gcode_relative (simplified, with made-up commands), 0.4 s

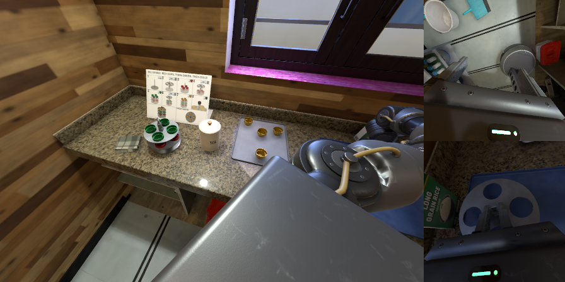R -164 -923 88, -57 -50 -65, -66 75 0, 19. L 338 458 242, 0 0 -100, 0 -100 0, 110. Base. Head -43 47. Camera 108 -55 601, 50 -47 -73, -68 -73 0

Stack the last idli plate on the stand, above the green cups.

T1 G91 G1 X34.1 Y15.0 Z10.3 A-0.1 B0.1 C9.4 S0.1
